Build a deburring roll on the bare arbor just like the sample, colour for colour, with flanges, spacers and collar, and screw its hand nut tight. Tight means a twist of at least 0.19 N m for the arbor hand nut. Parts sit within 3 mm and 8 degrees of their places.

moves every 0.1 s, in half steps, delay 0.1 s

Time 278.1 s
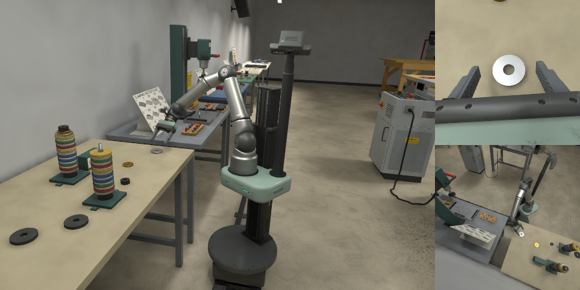C519 R419638648463568436413500550088e512545668

hold
R499502497
R491514486
R484528475e483514517
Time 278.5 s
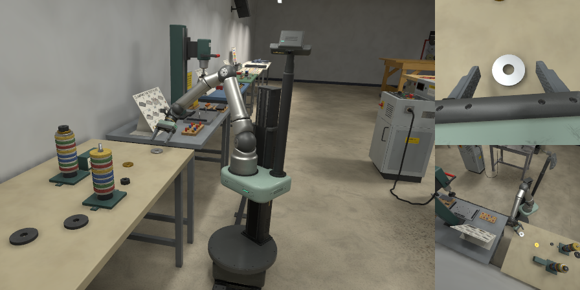C519 R419639647463568436413500550088e512545668

R486540475e479520522
R493544484e479522522
R496536494e485518518
R498522499e491510512
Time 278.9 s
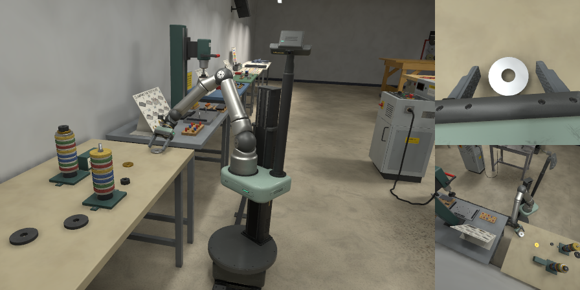C519 R417647643463568436413500550088e508549672

R501510498e496504505
Re499502502
R500500500
hold
R500500500501500498460
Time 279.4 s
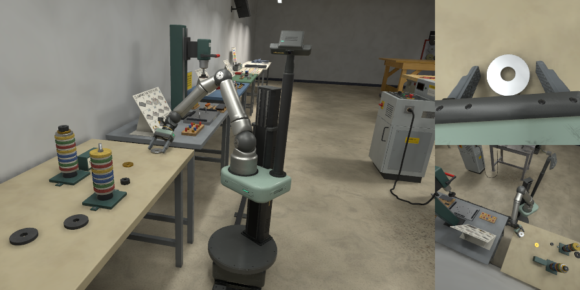C519 R417649643463568436413500550088e506551674

R500500500501500498460
R500500500500500500460
R500500500500500500490
R500498500500500500490
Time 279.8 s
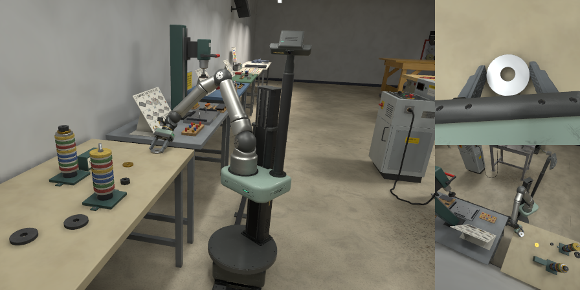C519 R417649643464568437413500550068e506550674

R498488493500500500490
R497476486
R495464468500498500500
R492454450
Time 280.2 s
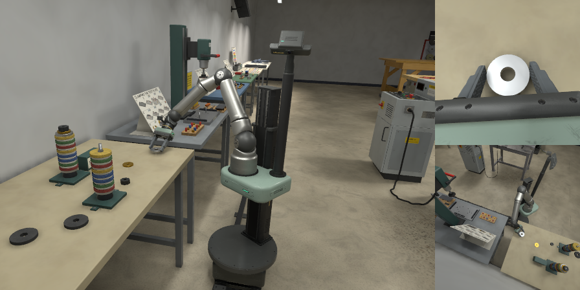C519 R416647641464568437413501550067e507549672

R488448431500498500500
R484446419500496500500
R485446413499494502500e504480457
R483448410499494502500e503484460
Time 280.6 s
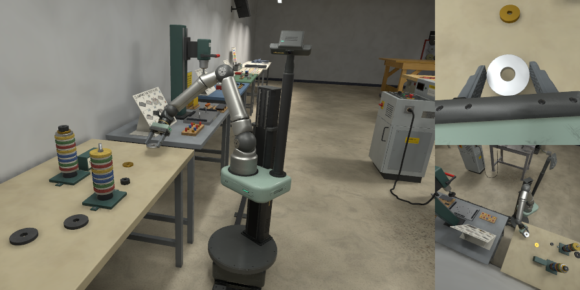C519 R414636627465568436412501548067e508543661

R483450410500496500500e499486459
R483450410500496500500e496486460
R484450408500494500500
R482452407500494500500
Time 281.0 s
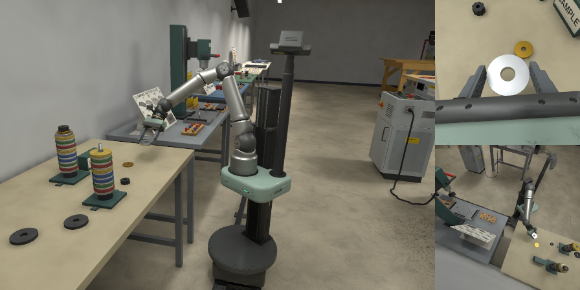C519 R410624606468569435411500545067e508540652

R484454408499494502500
R484454408499494502500
R482454407498494499500
R482456407498492499500
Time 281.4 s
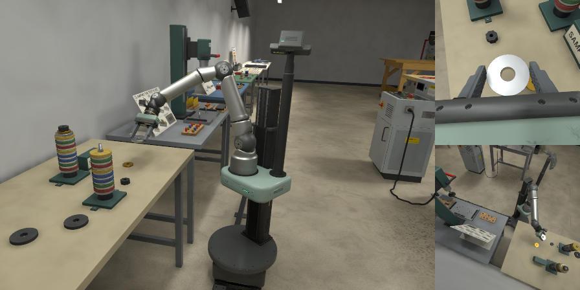C519 R407614586471569433408500540067e505539644

R484456408499492502500
R483456405499494502500
R483458405500494500500e465512474
R483460405500494500500e461516472
